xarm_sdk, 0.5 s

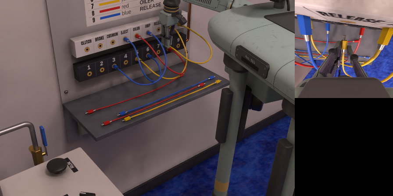R 766 46 996, 9 4 -99, 38 -93 0, 14. Base. Camera -605 657 1637, 80 -30 -53, -35 -94 -1
arm.set_servo_cartesian([766.3, 46.4, 995.6, 179.8, -5.8, 22.2])
arm.set_gripper_position(102)
base.move(0.0, 0.0, 0.0)

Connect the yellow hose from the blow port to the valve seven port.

arm.set_servo_cartesian([777.0, 49.0, 937.3, 179.9, -6.0, 22.2])
arm.set_gripper_position(1)
base.move(0.1, 0.0, 0.0)
